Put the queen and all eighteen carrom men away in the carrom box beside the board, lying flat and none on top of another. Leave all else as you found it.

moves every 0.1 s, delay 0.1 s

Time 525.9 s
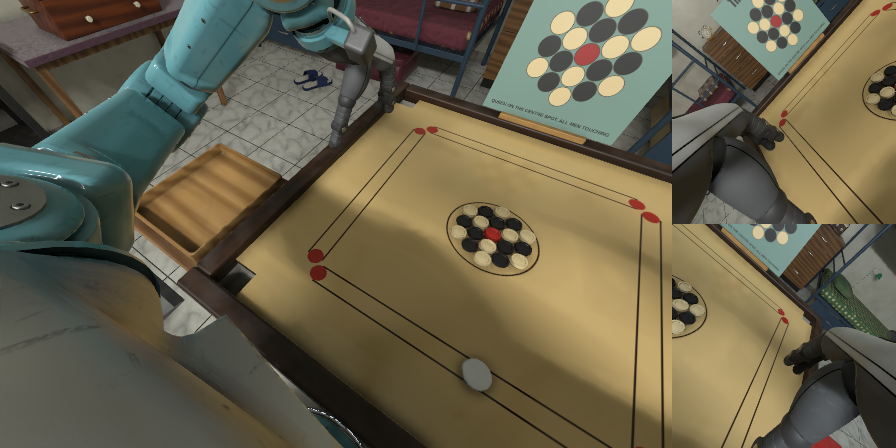C554 R601568263500600500567500574096t515488623i521606624m504606625e615553187 L511558339500600500433500426096t515512623i521394624m504394625e440554340

hold
Lm500502500
Li498500500m500519499
Li496500500m500544485
Li495500500m501554462
Lm502540457
Li498500500m502517470
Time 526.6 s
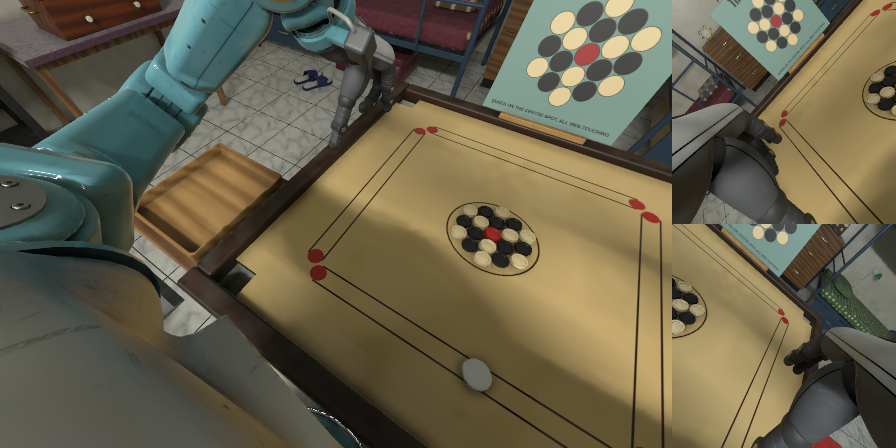C554 R601568263500600500567500574096t515488623i521606624m504606625e615553187 L511558339500600500433500426073t515512623i516395624m505452590e440554340

hold
Lm500501494
Li500501500m500500495
L505501500t500497501i500503501e502498501
L513503501t500484504i500515504m500500497e505494502
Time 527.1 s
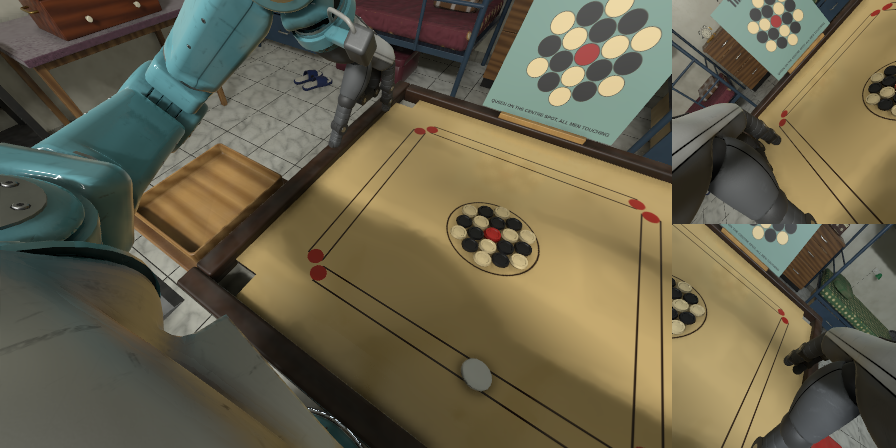C554 R601568263500600500567500574096t515488623i521606624m504606625e615553187 L511558339500600500433500426070t515512623i516396624m506457574e440554340

L522506501500501500500t500496501i500504501m500499500e509492503
L528509502500503500500t500498501i500504501m500500501e513491504
L535513502500505500500t500491501i500511501m500500499e519496503
L542516502500506500500t500501499i500495498m500501500
L546518502500508499500t500497499i499497498m500500501
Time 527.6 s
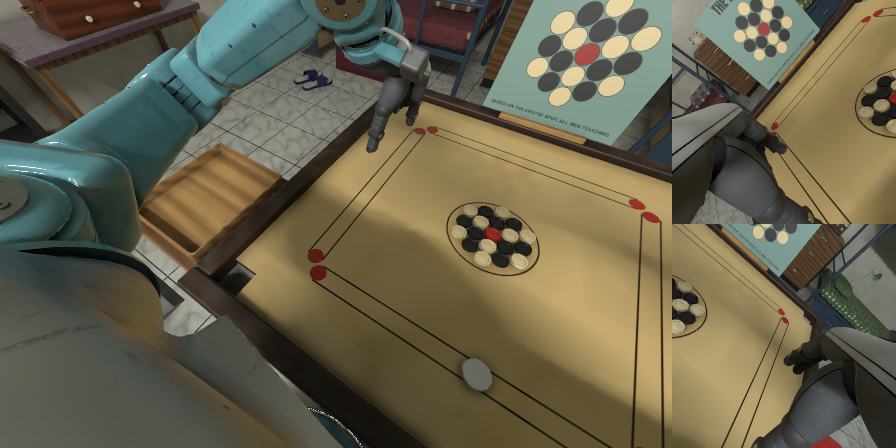C554 R601568263500600500567500574096t515488623i521606624m504606625e615553187 L528564340499600500428499430050t515500626i516413628m506457573e450552341

L547521502500510499500t500496498i499497497m500500501
L546524502500511499500t500491494
L545526501501512499500t500489487i500501497
L543529501501512499500t500489484i500505490
L541532501500511499500t501491487i501511482
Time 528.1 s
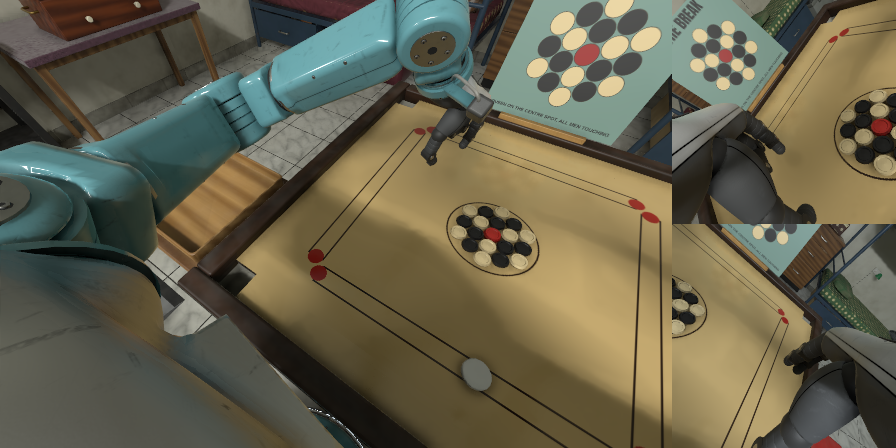C554 R601568263500600500567500574096t515488623i521606624m504606625e615553187 L552577341499600500416499446037t516487613i515413623m506457575e466558338

L537534500500509499500i501510484
L533533500501508499500t500497498i500503500m500500499
L526531500500506499500t501488497i501509500m500500497e515510493
L520528500500504499500t500499500i500500499m500499500
L514522500t500493498i501507494m500500499
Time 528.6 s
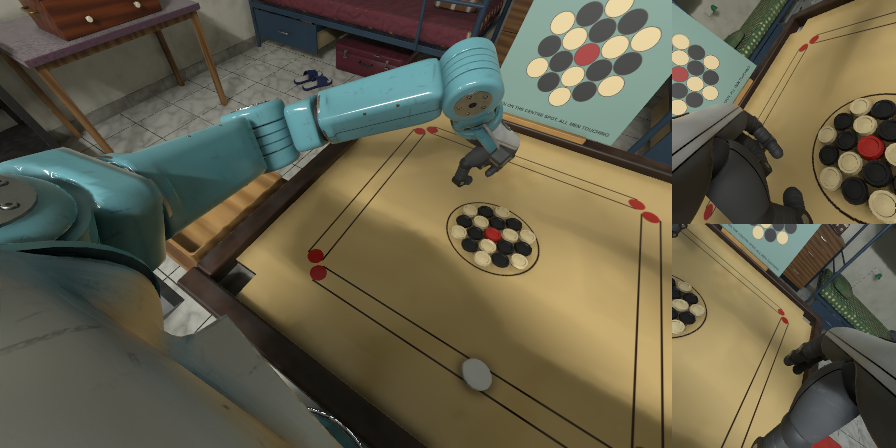C554 R601568263500600500567500574096t515488623i521606624m504606625e615553187 L567593341500600500410499457019t517476605i516427610m506456573e475563334

L509517500t501488497i503516490m500500497
L505510500t500505501i500498499m500500501
hold
L500501500i498489503m500500502
Lm500500501
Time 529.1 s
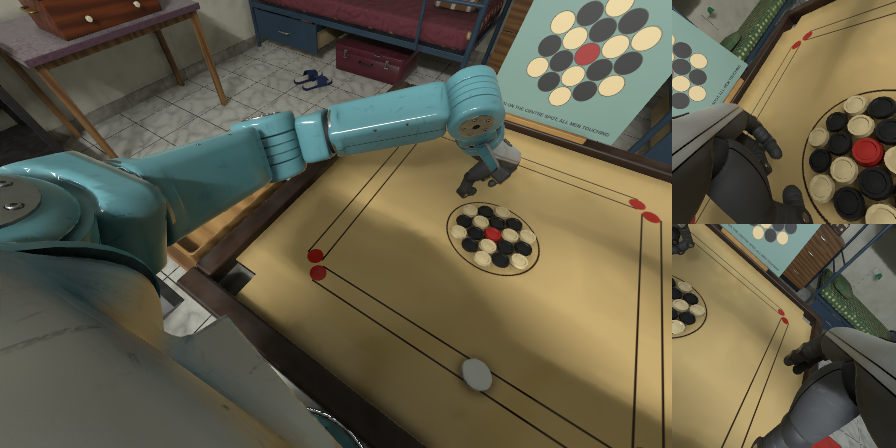C554 R601568263500600500567500574096t515488623i521606624m504606625e615553187 L570597341500600500410500457025t516481607i516425608m506456574e477565333

hold
L500502500
L499510500
L498519500
L497523500
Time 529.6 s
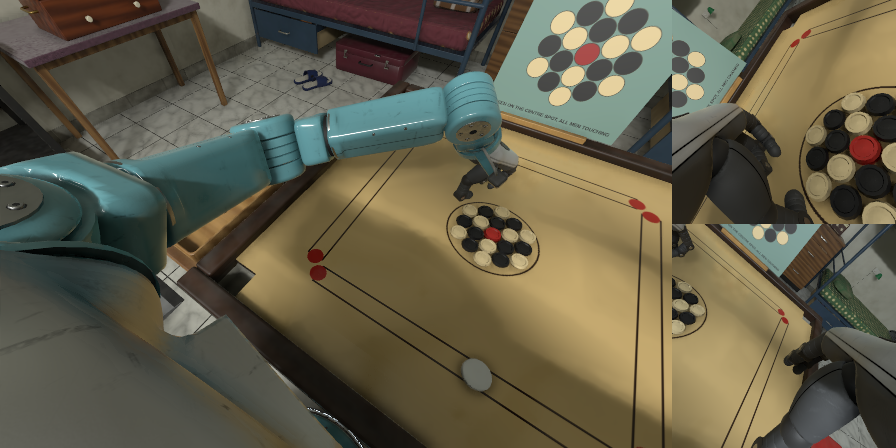C554 R601568263500600500567500574096t515488623i521606624m504606625e615553187 L569601341500600500410500457026t517482607i516424608m506456574e476567332

L497521499
L498517499
L500513500
L500509500
L500505499
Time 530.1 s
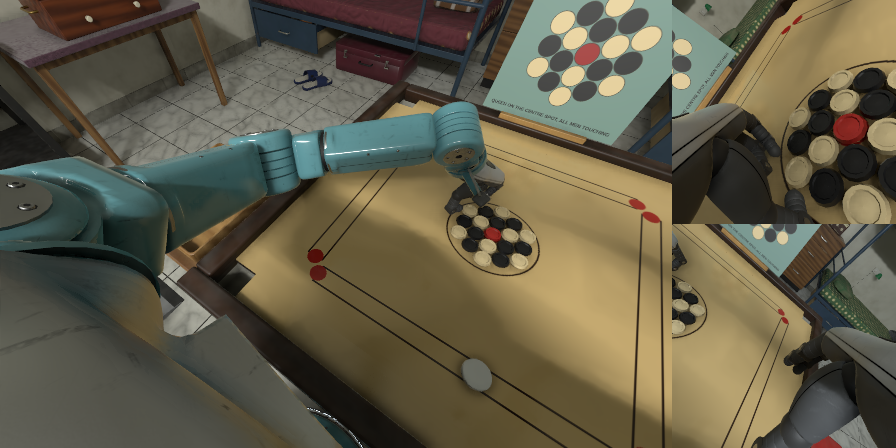C554 R601568263500600500567500574096t515488623i521606624m504606625e615553187 L569610340500600500410500457026t517482607i516424608m506456574e474571331

L500502500
hold
hold
L500500499
L500502499
L500504498
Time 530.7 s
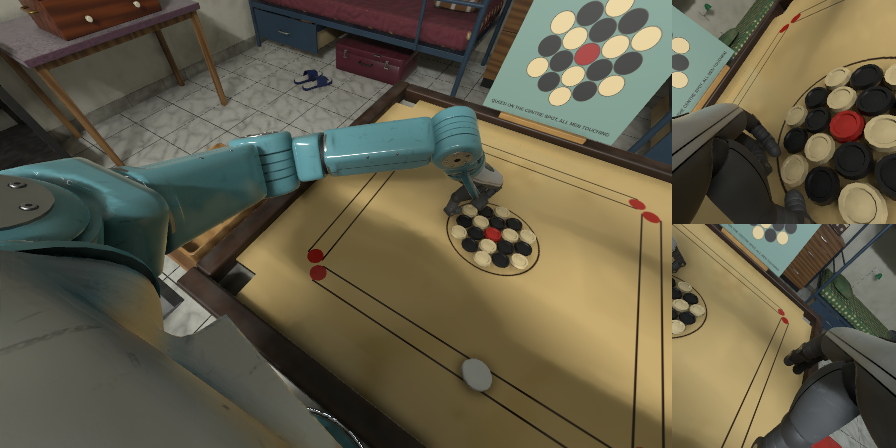C554 R601568263500600500567500574096t515488623i521606624m504606625e615553187 L569611340500600500410500457026t517482607i516424608m506456574e474571330

L501504498
L501502497
L501501497
hold
L500502499
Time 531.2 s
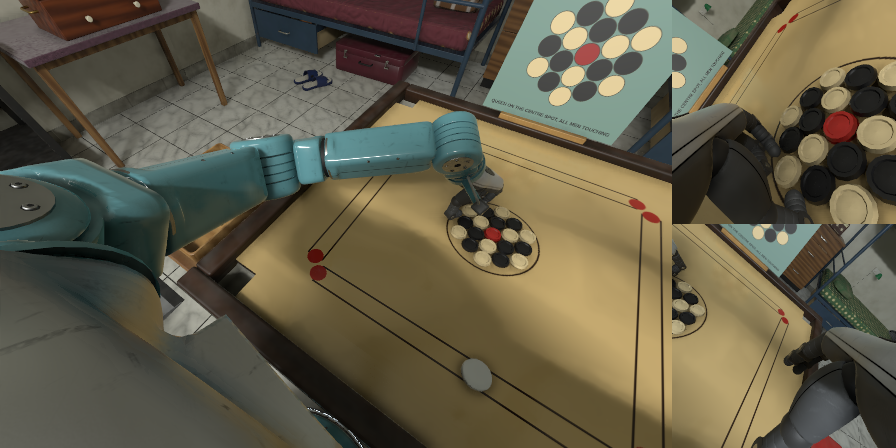C554 R601568263500600500567500574096t515488623i521606624m504606625e615553187 L569612339500600500410500457026t516482607i516425607m506456574e475572330

L500501499
hold
hold
hold
hold
Lt500495500i500505501
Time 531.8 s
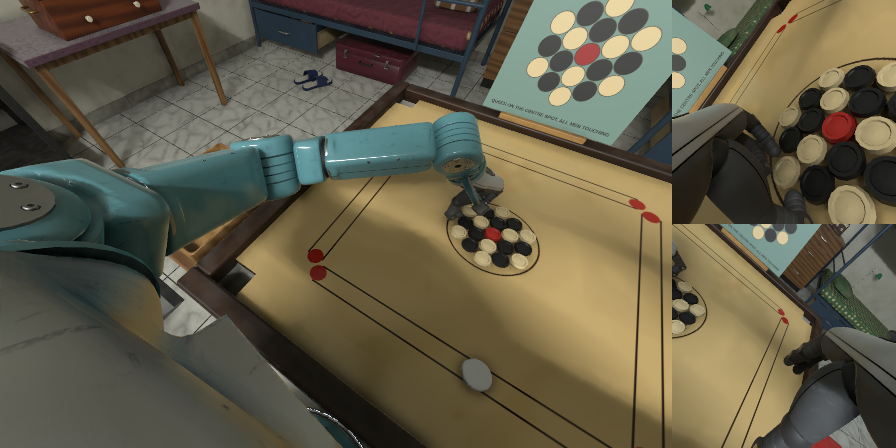C554 R601568263500600500567500574096t515488623i521606624m504606625e615553187 L569612339500600500410500457026t516482607i516424607m506456574e475572330

hold
Li501505500
Li501505500
Li501505500
Lt500498500i500505500
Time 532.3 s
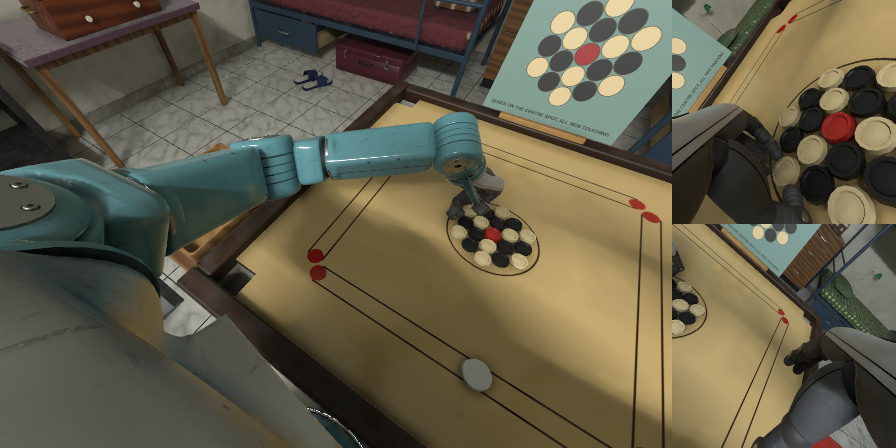C554 R601568263500600500567500574096t515488623i521606624m504606625e615553187 L569612339500600500410500457017t516477607i517432607m506456574e475572330

Lt501497500i500505500
Lt500500499i500501500
L500498500t500498499i500502499m500500498
L500494500m500500497
L500490501t501496499i501504499m500500497
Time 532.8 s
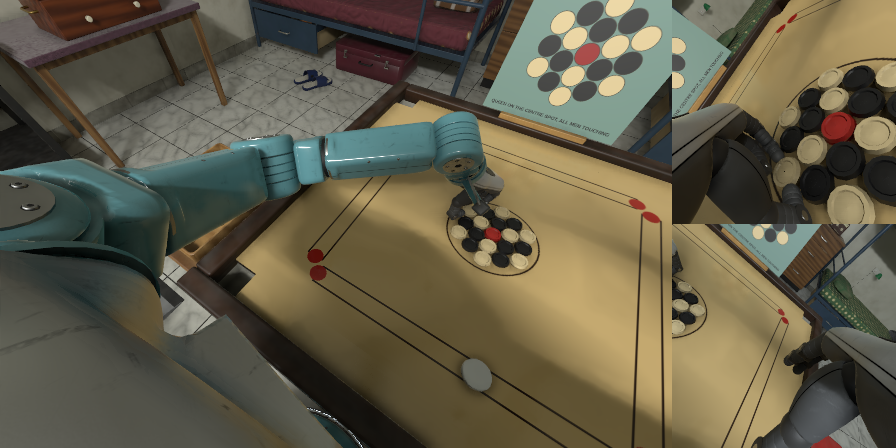C554 R601568263500600500567500574096t515488623i521606624m504606625e615553187 L569611339500600500410500457015t517475606i517434607m506456572e475572330

L500489501m500500497
L500486500m500500497
L500484500m500500497e501490504
L500489500t499498499m500500497
hold
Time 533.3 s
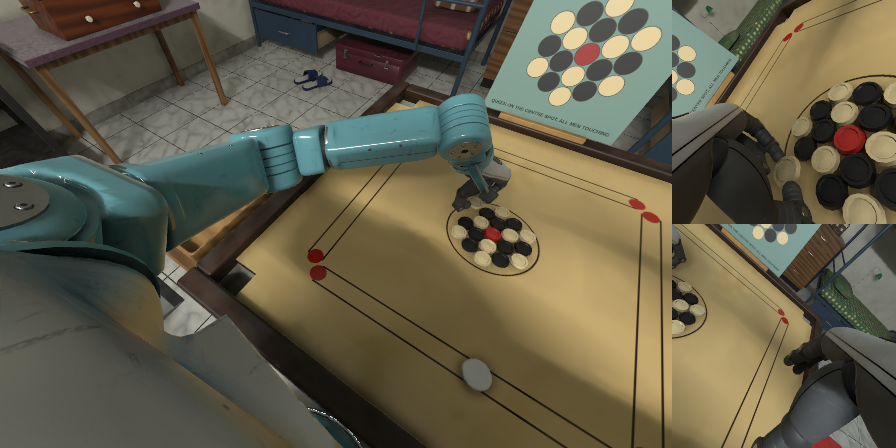C554 R601568263500600500567500574096t515488623i521606624m504606625e615553187 L569604339500600500410500457014t517474606i518434608m506456568e475568332

Lm500500497
hold
hold
L496494501
L490488502
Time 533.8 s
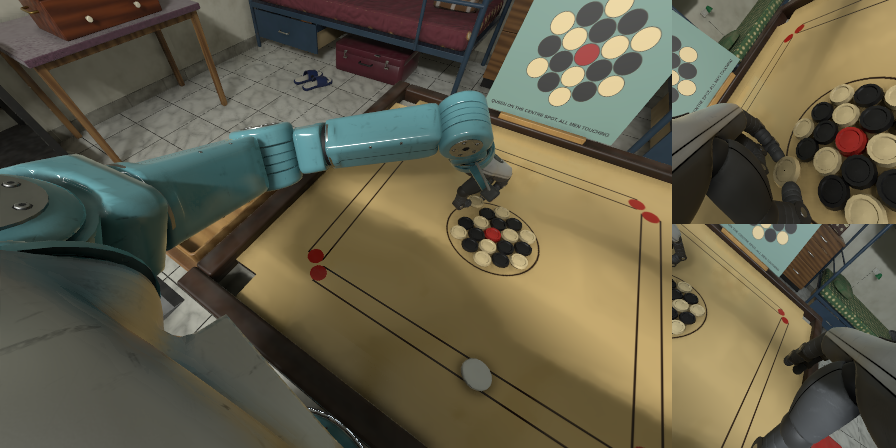C554 R601568263500600500567500574096t515488623i521606624m504606625e615553187 L569603339500600500410500457014t517474607i518434608m506456565e475568332

L482483504
L475482505500499500500
L466483507500498500500
L458484508500497501500
L453487509500496501500
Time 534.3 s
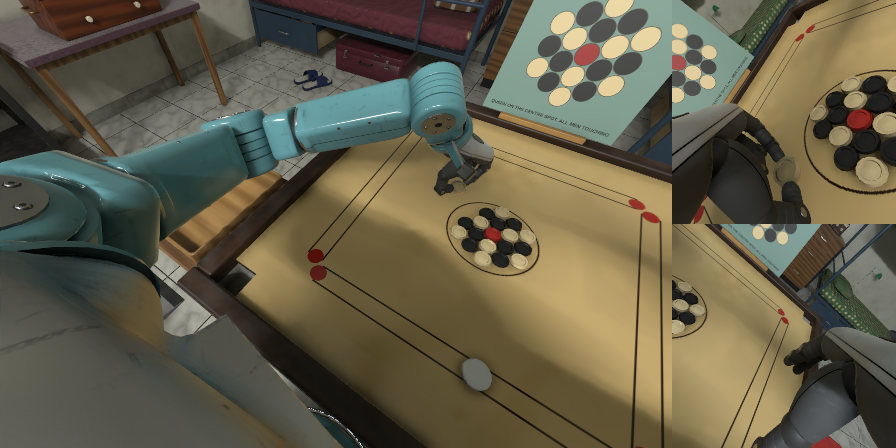C554 R601568263500600500567500574096t515488623i521606624m504606625e615553187 L554595342500600501411501455014t517474607i518434608m506456565e461566336

L451489510499495500500
L450491510499494500500
L449491510499494501500e451486501
L449493510500494501500
L449495510500493501500
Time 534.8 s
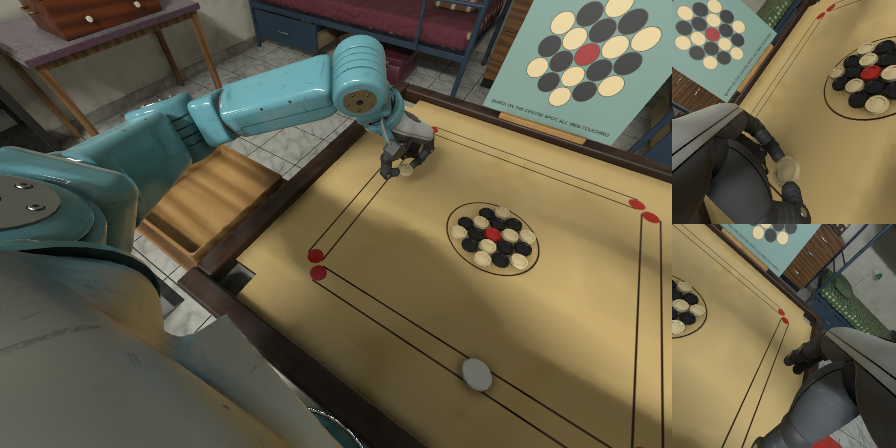C554 R601568263500600500567500574096t515488623i521606624m504606625e615553187 L527589347501600500416501446014t517474607i518434608m506456565e436560337

L449496509500492501500
L450497509499492500500
L450498510499492500500
L449498510500492501500
L449498509500492501500
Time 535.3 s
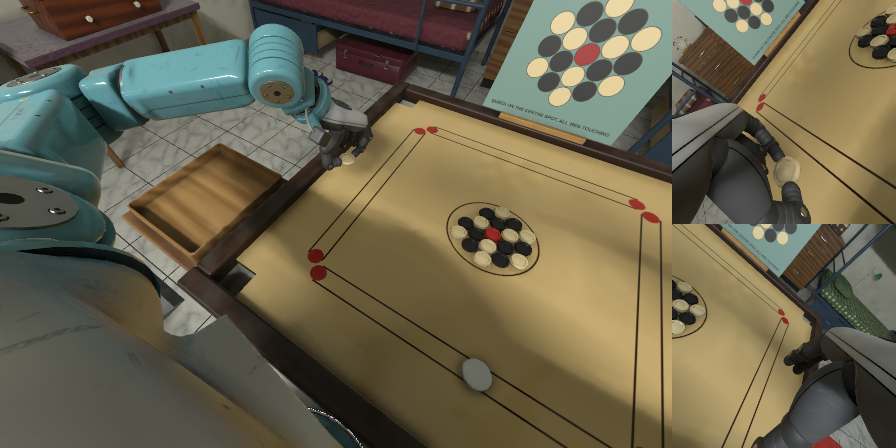C554 R601568263500600500567500574096t515488623i521606624m504606625e615553187 L500588352500600500425500434014t517474607i518434608m506456565e409546329

L449498509500492500500
L449498509499492500500
L449498509499492500500e473451464
L449499508500493500500
L449500509500494500500
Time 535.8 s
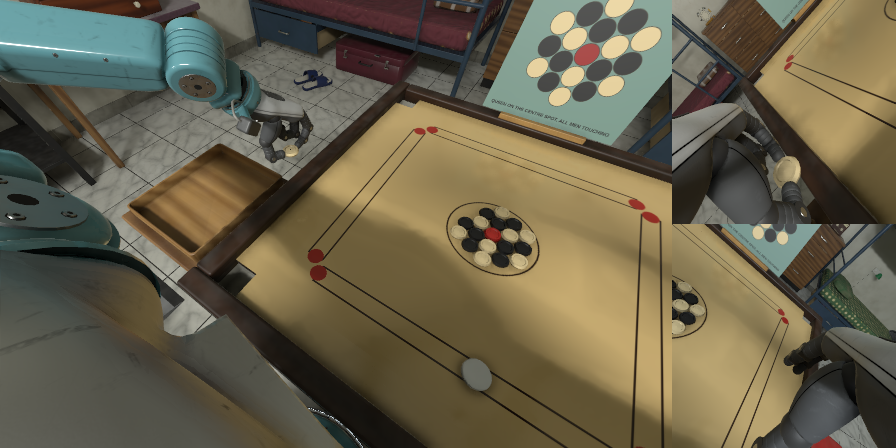C554 R601568263500600500567500574096t515488623i521606624m504606625e615553187 L473587356501600500435500424014t517474606i518434608m506456565e392520311

L448501509500494501500
L449502508500495501500
L450503507500496500500
L453503506500497500500e496484477
L459502505500497501500
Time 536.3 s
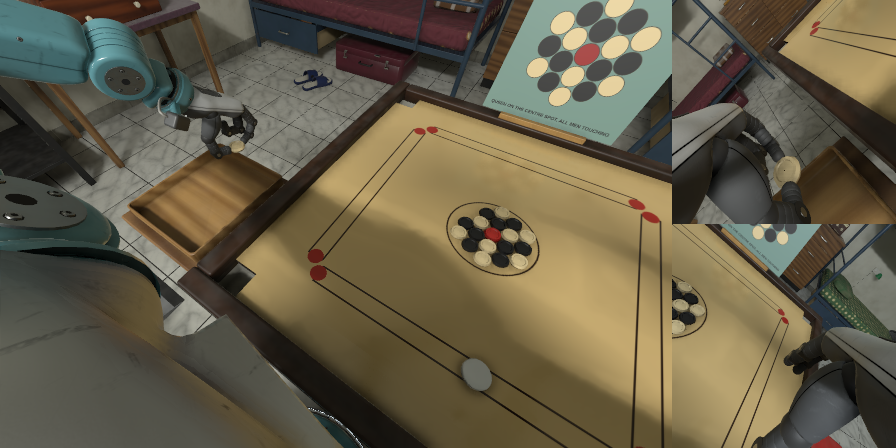C554 R601568263500600500567500574096t515488623i521606624m504606625e615553187 L447588360500600500441501419014t517474606i518434608m506456565e389506295

L466501504
L474501504
L482501503
L490501501
hold
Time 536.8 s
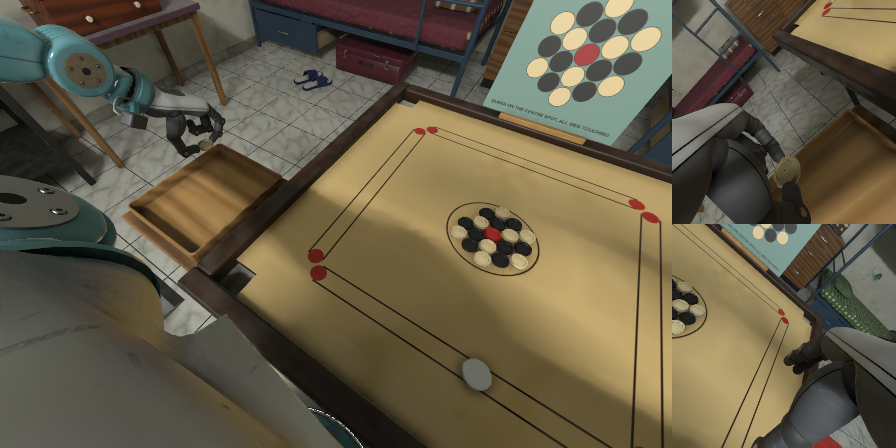C554 R601568263500600500567500574096t515488623i521606624m504606625e615553187 L435589362500600500442500418014t517474606i518434608m506456565e387506290

hold
hold
L496502504
L492505510
L488507514500502500500
L485509517500503499500
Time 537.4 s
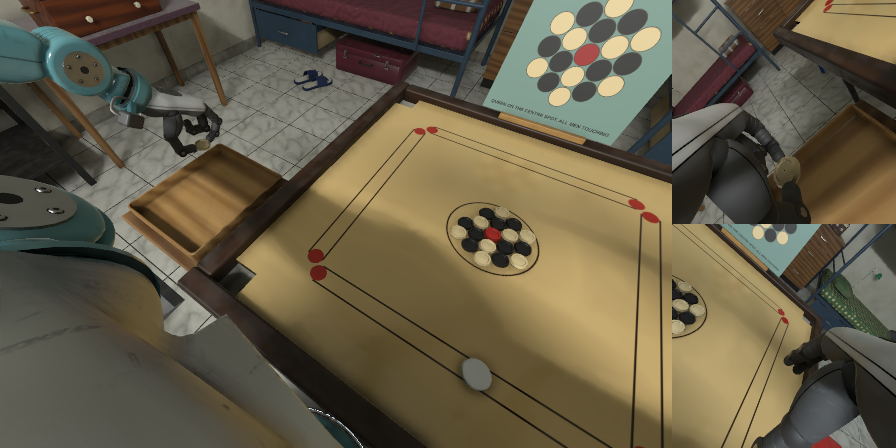C554 R601568263500600500567500574096t515488623i521606624m504606625e615553187 L432590365499600500442500418014t517474606i518434608m506456565e385509291

L482514520500505500500
L480519522500506500500i500505498m500499500
L481525521500506500500
L484530518500506500500
L490532513501504501500
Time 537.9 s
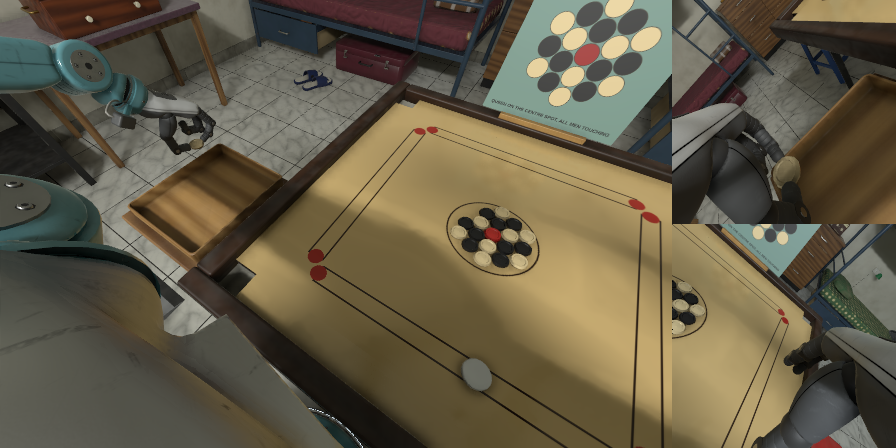C554 R601568263500600500567500574096t515488623i521606624m504606625e615553187 L423600375501600500435500424014t517474606i517434608m506455565e384524298

L494531507501502501500
L497527503
L499522501
L500516500
L500510500
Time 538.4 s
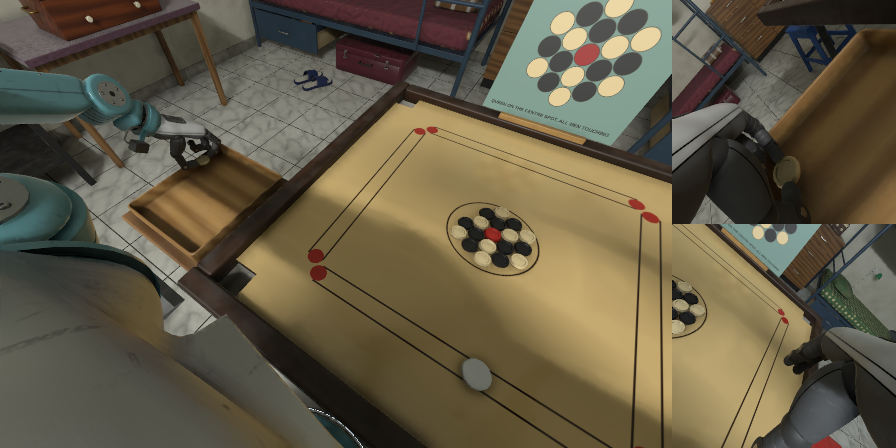C554 R601568263500600500567500574096t515488623i521606624m504606625e615553187 L421614378500600500432500426014t517474606i517434608m506455565e386530303

hold
L500501500
hold
hold
L500504499
L500507499
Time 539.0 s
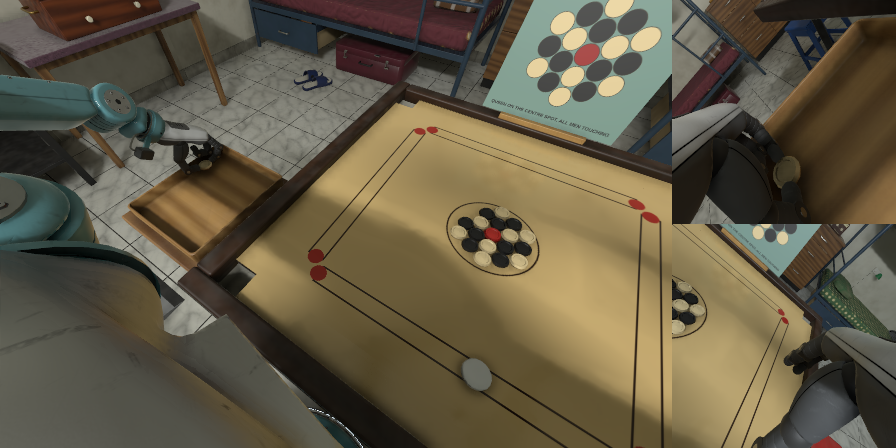C554 R601568263500600500567500574096t515488623i521606624m504606625e615553187 L421617378500600500432500426014t517474606i517434608m506455565e386531304

L501508500
L501506500
L501505499
hold
L501501500
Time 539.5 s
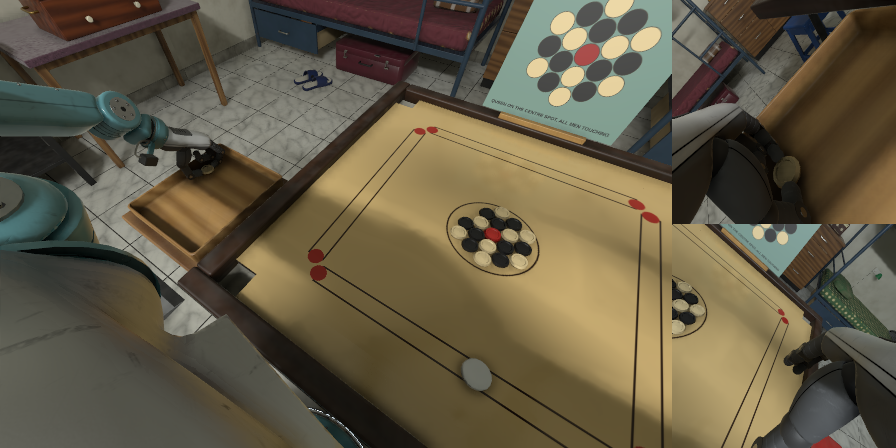C554 R601568263500600500567500574096t515488623i521606624m504606625e615553187 L421620377500600500432500426014t517474606i517434608m506455565e386532304

hold
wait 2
L500502500
L499503500
hold
L500501500
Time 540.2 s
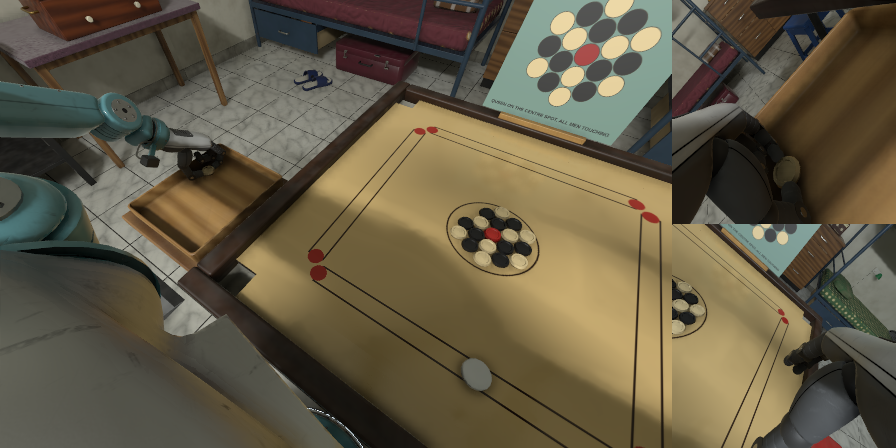C554 R601568263500600500567500574096t515488623i521606624m504606625e615553187 L421620377500600500432500426014t517474606i517434608m506455565e387532305

hold
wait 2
L500501500
L500503500
hold
hold
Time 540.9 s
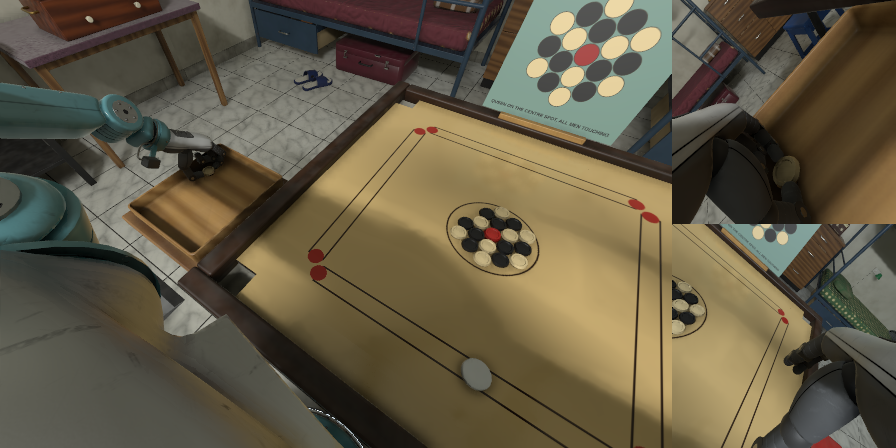C554 R601568263500600500567500574096t515488623i521606624m504606625e615553187 L421621377500600500432500426014t517474607i517434607m506455565e387533305

L499501499t500499500i501504499
L499500499i500501500
Lt500501500i500499500
Lt500502500i500499500
Lt500503500i500498500
Lt500503500i500498500
Lt499504500i499496500
Li499496500
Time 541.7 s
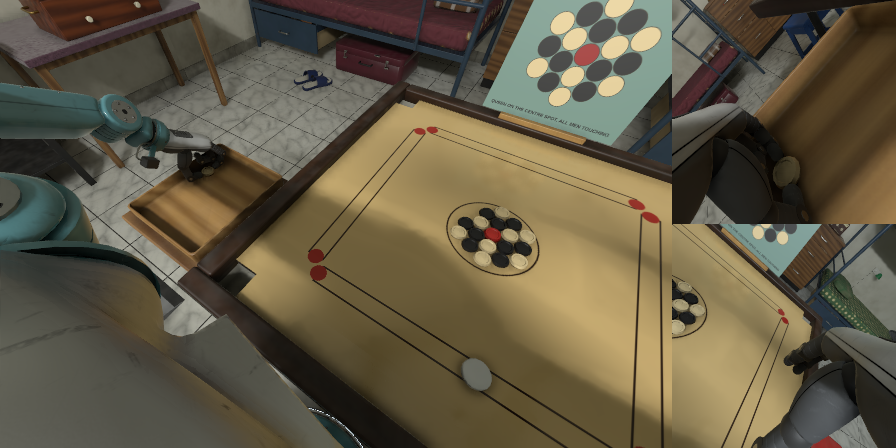C554 R601568263500600500567500574096t515488623i521606624m504606625e615553187 L421621377500600500432500426019t517478607i517431607m506455565e387532305

Lt499503500
L501497501t500501500i500498500
L501493501t500499500
L500487500m500501503
L500480500t501498500m500501505
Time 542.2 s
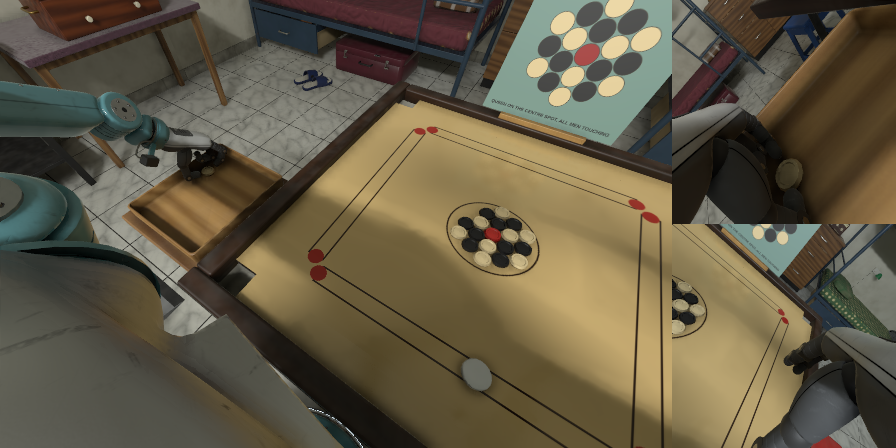C554 R601568263500600500567500574096t515488623i521606624m504606625e615553187 L421619377500600500432500426023t516480607i517427607m506455565e386531304

L501472500m500501507
L503465499m500500506
L512461495
L523461490499499500500m500500502
L536470485499498500500
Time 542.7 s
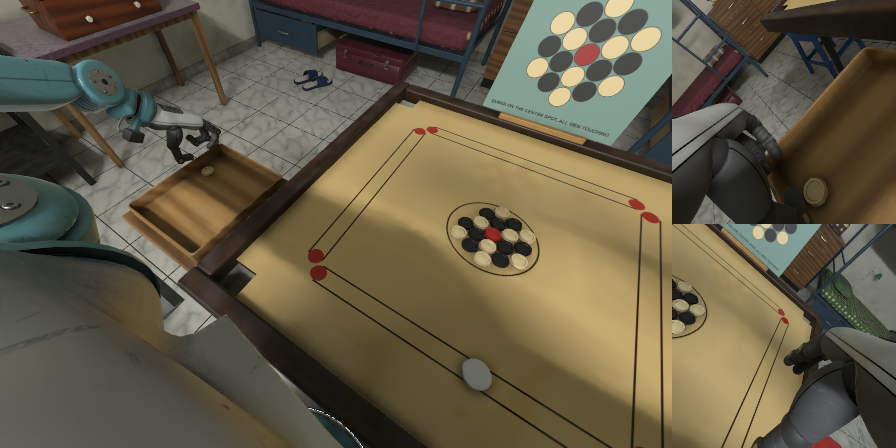C554 R601568263500600500567500574096t515488623i521606624m504606625e615553187 L425602376500600500433500426021t517478607i517427607m506456573e385522299

L545481483500496500500
L551490481500494499500e510479507
L553494480499493499500t499503500i499498500
L553497480499492499500e507502515
L553498480500491499500
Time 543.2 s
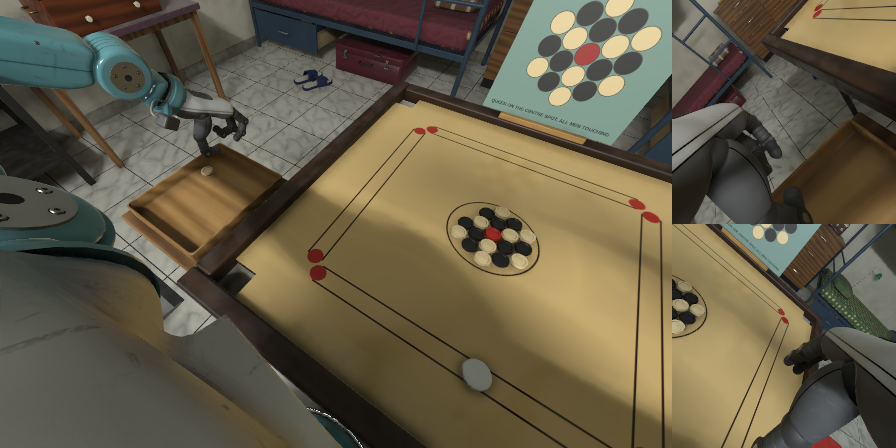C554 R601568263500600500567500574096t515488623i521606624m504606625e615553187 L449593366499600499440499420023t516480607i516426607m506457574e389514303

L553498481501490499500t500501500
L553499482500489500500
L552499482500489500500
L552500481500489500500
L552500481500488500500
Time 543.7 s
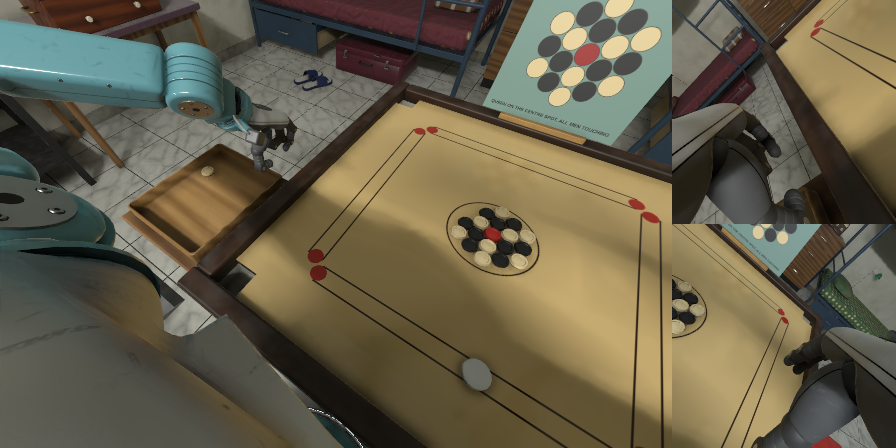C554 R601568263500600500567500574096t515488623i521606624m504606625e615553187 L477593356500600500455500411025t516481607i516425607m506457574e398533320

L552500481500488500500
L551500480501489500500e561550535
L552501480501490500500
L553501480500491500500
L553501479499491501500
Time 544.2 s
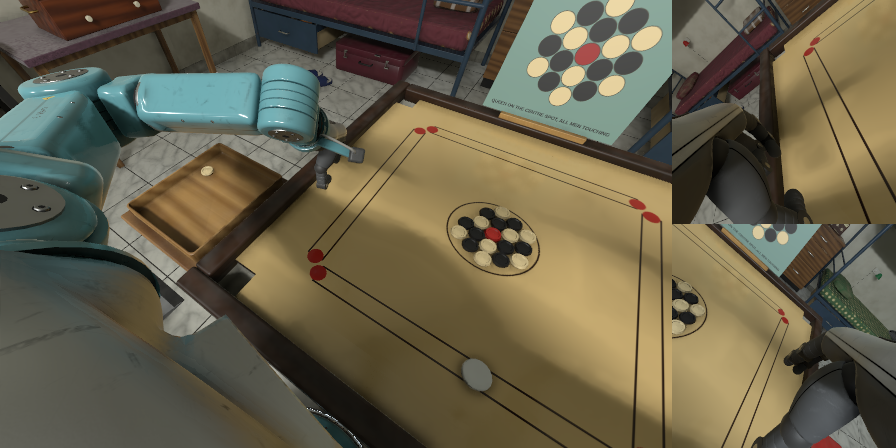C554 R601568263500600500567500574096t515488623i521606624m504606625e615553187 L505593346501600500474500403025t516481607i516425607m506457574e430557336

L552501479500492501500e572512509
L553502479500494500500e567494506
L552502480501495500500e563484503
L552502479500496500500e560480499
L552503479e556477495
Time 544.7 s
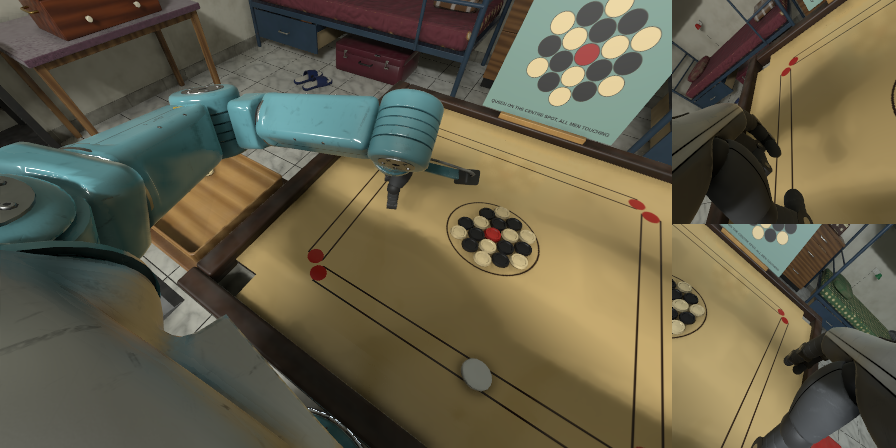C554 R601568263500600500567500574096t515488623i521606624m504606625e615553187 L530594336500600500486500401025t516481607i516425607m506457574e460558339

L551505480e553476490
L546509483e546479487
L539514486e537489486
L526520490
L514524495
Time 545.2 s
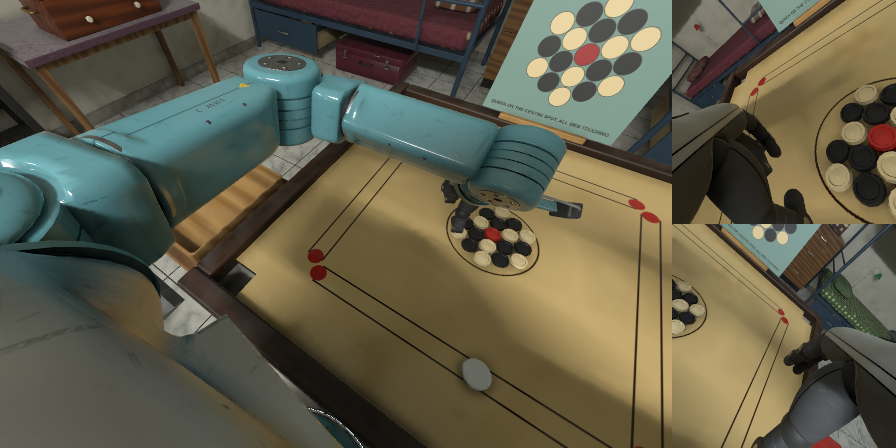C554 R601568263500600500567500574096t515488623i521606624m504606625e615553187 L556599326499600500488500401025t516481607i516425607m506457574e488549333

L505521498
L501516499
L500509499
hold
hold
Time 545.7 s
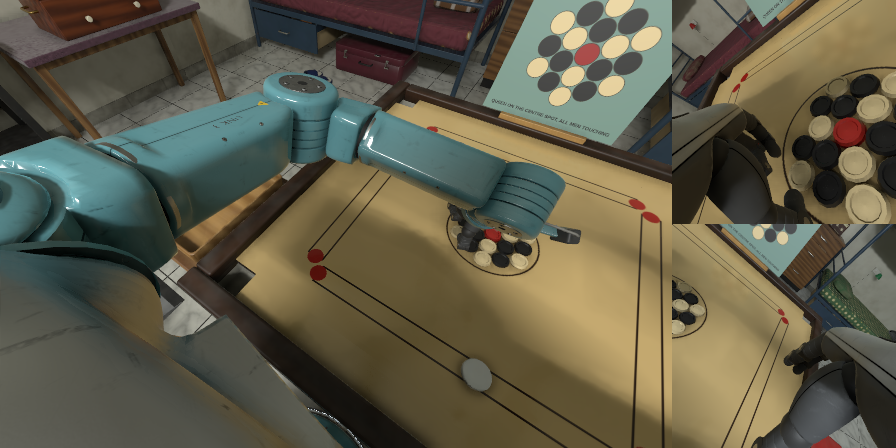C554 R601568263500600500567500574096t515488623i521606624m504606625e615553187 L559607325500600500487500401025t516481607i516425607m506457574e489553331

hold
L499505501
L499510501
L499511500
L500508500
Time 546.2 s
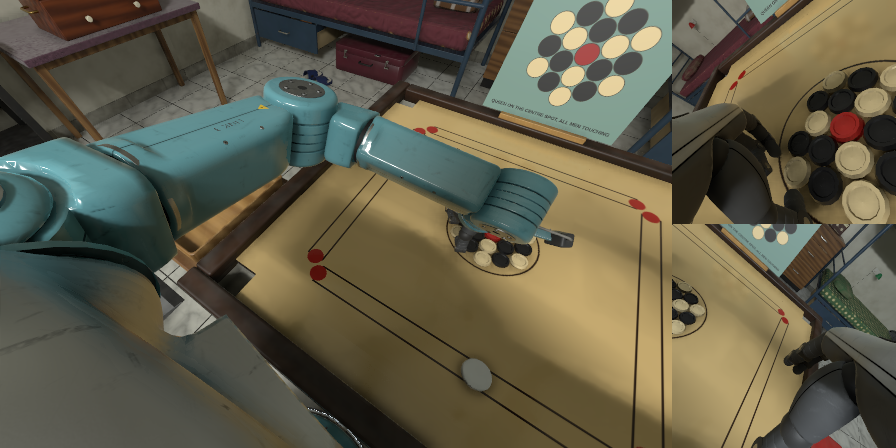C554 R601568263500600500567500574096t515488623i521606624m504606625e615553187 L558610325500600500487500401025t516481607i516425607m506457574e489554331

L501505500
L502503500
L503502499
L503501499
hold
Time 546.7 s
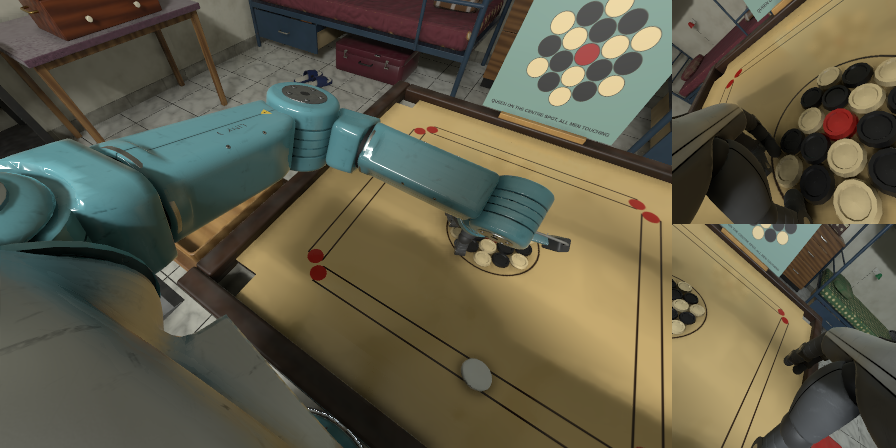C554 R601568263500600500567500574096t515488623i521606624m504606625e615553187 L559612325500600500487500401025t516481607i516425607m506457574e490555330

hold
Lt500498500i500502501
Lt501495500i501504501
Li501505501
Li500505500
Li500505500
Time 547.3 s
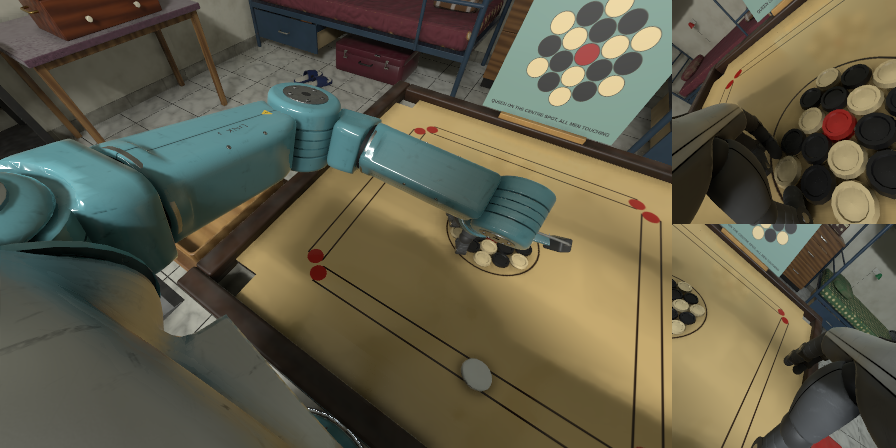C554 R601568263500600500567500574096t515488623i521606624m504606625e615553187 L560612325500600500487500401019t517477607i517430608m506457574e490555330

Lt500498500i500505500
Lt500498500i501505501
Lt500501500i500501500
L500499500t500499499i500502499m500500498
L500496500t500497498m500500497e502494501
L500491500t500495499i500504499m500500497
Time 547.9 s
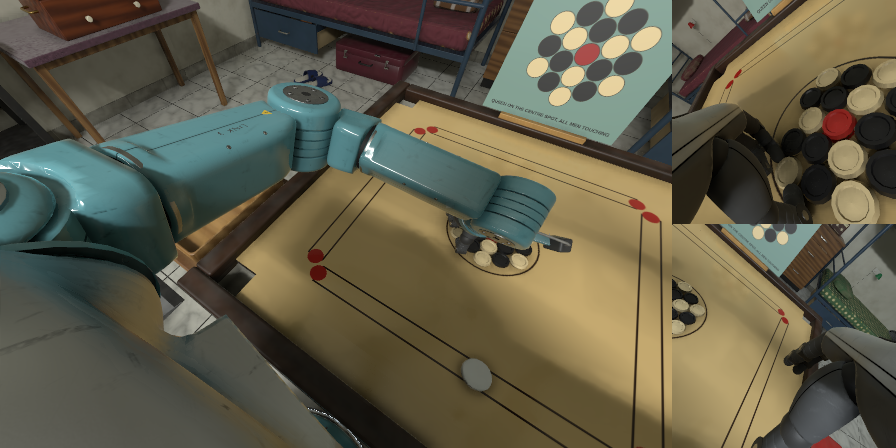C554 R601568263500600500567500574096t515488623i521606624m504606625e615553187 L559611325500600500487500401016t517476607i517434608m506457573e490554330

L500489500m500500497
L500485500m500500497
L498479501i501504498m500500497
L491475504m500500497
L481474508
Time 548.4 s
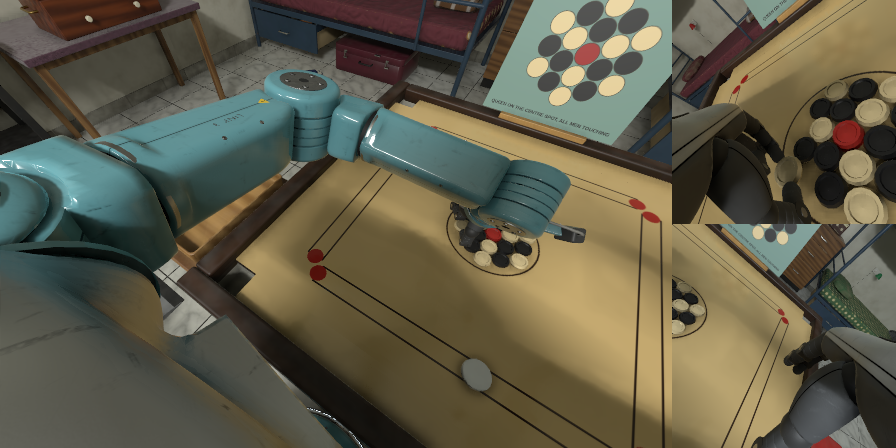C554 R601568263500600500567500574096t515488623i521606624m504606625e615553187 L559603325500600500487500401014t517474607i517434608m506457568e488550332

L469478512m500499498
L459483515500502500500e459488519
L452489518500505501500
L448494519500508501500
L448497520500510501500
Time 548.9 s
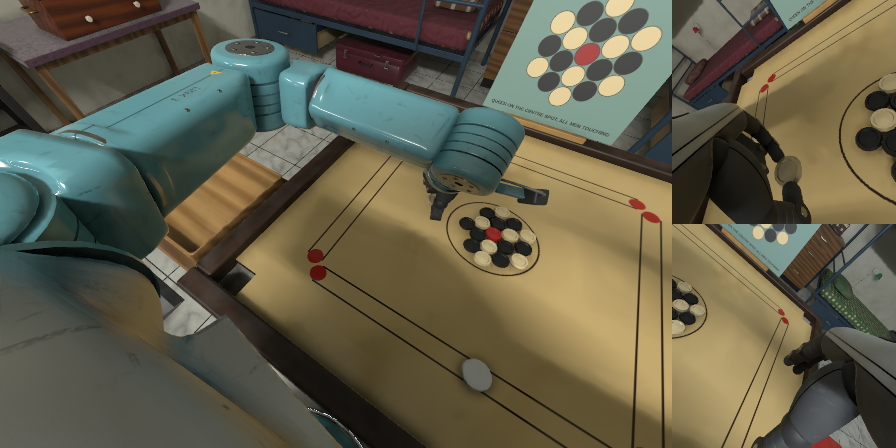C554 R601568263500600500567500574096t515488623i521606624m504606625e615553187 L539594333500600500482500402014t517474607i518434608m506456565e465545341

L448498520500512500500e429491505
L449498520500515500500
L448499520500517500500
L448500520499517501500
L448500520499518501500
